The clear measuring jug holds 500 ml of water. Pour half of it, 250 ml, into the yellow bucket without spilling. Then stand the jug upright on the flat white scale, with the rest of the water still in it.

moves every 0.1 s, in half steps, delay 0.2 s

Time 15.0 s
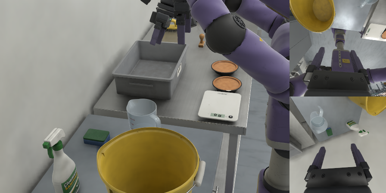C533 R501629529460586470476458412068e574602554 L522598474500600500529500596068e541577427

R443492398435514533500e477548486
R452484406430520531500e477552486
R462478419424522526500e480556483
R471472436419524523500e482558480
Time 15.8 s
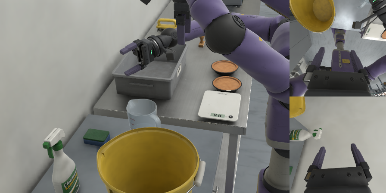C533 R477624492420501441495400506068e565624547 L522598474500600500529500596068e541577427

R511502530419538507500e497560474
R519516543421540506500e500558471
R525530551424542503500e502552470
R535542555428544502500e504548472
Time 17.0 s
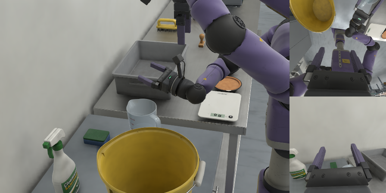C533 R496647517420483558560489579068e569652534 L522598473500600500529500596068e541577427

R539530512482522497500e505512488
R529520508489516497500e501508489
R520512505494510500500e500504494
hold
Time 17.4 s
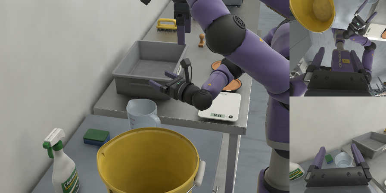C533 R504654520431494572572499569068e570655532 L522598473500600500529500596068e541577427

hold
hold
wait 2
R506496500
hold
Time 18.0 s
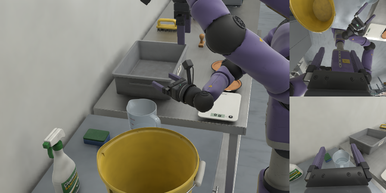C533 R507656521434496575575500566068e571655531 L522598473500600500529500596068e541577427

hold
hold
R504500501 L504502501
R504508501e501514496 L504508501e497512505
R504520499e504532493 L504520499e497524505
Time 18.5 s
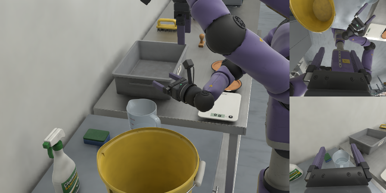C533 R507656521434496575575500566068e571655531 L522599474500600500529500596068e541577427

R502530499e504544493 L504532499e497536505
R502540499500500500500e504550493 L504542499e497542503
R502550499e506554492 L504550499e494548500
R504552501e506554492 L504552499e492548500
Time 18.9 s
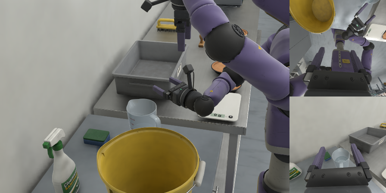C533 R507663521434496575575500566068e572664530 L522606474500600500529500596068e540584427

R504544501e505548494 L502544501e495544504
R504536499e501544496 L504536501e496540507
R504536499e499544496 L504536501e497542505
R502538499e501546496 L504540499e497544505
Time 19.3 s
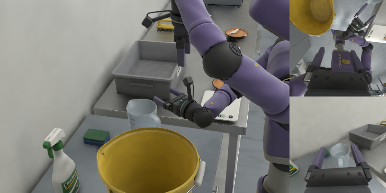C533 R507674521434496575575500566068e574676529 L522616474500600500529500596068e540594427

R502540501e501548496 L504542499e495544504
R502540501e501546496 L504540499e495544504
R504538499e501544496 L504538501e495542506
R504536499e501544496 L504538501e497540505
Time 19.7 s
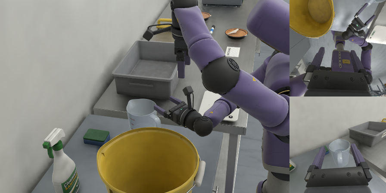C533 R507683521434496575575500566068e574686528 L522625473500600500529500596068e539603426

R502538501e501546496 L504540499e497542503
R502542501e503548495 L502542499e495544504
R504538499e502548493 L502540501e495544506
R504536499e502548493 L504536501e495542506
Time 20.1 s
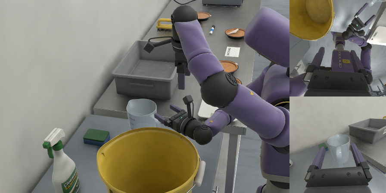C533 R507692521434496575575500566068e575697528 L522634474500600500529500596068e539612426

R502532501e502546493 L506530498e497540505
R502520501e500540494 L506520498e500532508
Re502524491 L504510499
hold
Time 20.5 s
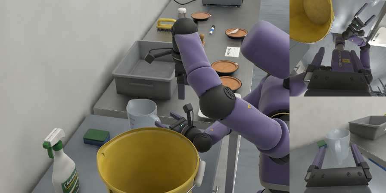C533 R507698521434496575575500566068e576705527 L522641473500600500529500596068e538619426

L504500501
hold
hold
hold
hold
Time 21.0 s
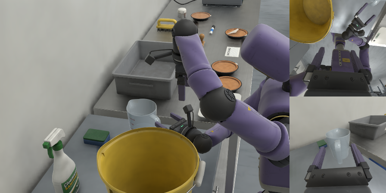C533 R507699521434496575575500566068e577708526 L522641474500600500529500596068e538620427

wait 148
R502500501500500500497
R501500504500500500492
R496502507
R493504510500500500496
R489504513
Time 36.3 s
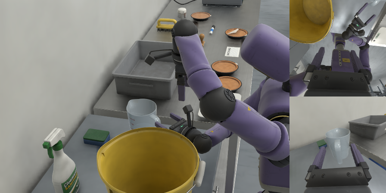C533 R507699521434496575575500566060e577708526 L522641474500600500529500596068e538620427

R488504516499500498495
R488506516
R486506517498500501496
R487504518
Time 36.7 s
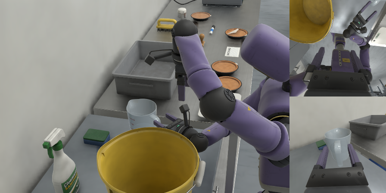C533 R504701525434497575575499566051e576707527 L522641474500600500529500596068e538620427

R487504518500500500495
R486504517499500498500
R488504516499500498496
R489504513
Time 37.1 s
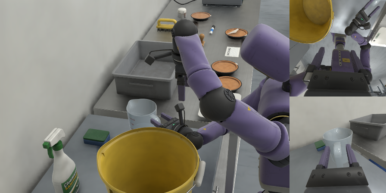C533 R500702529434497575575500566042e575706528 L522641474500600500529500596068e538620427

R493504510500500500496
R496502507
R499500504
hold
